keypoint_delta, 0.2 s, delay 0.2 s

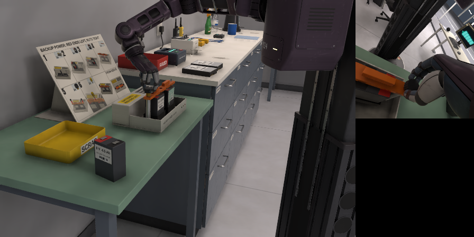R -87 336 1172, 0 100 0, 82 0 -58, 20, tips 13 22 104, 20 54 105, 5 56 105, -8 36 47, -18 35 42. Base. Camera 484, 1 35 94, 100 -4 0

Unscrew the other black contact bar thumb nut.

R500500499511501528487501472t500492500i500509500m500507500r500500502l500499502 B500500500
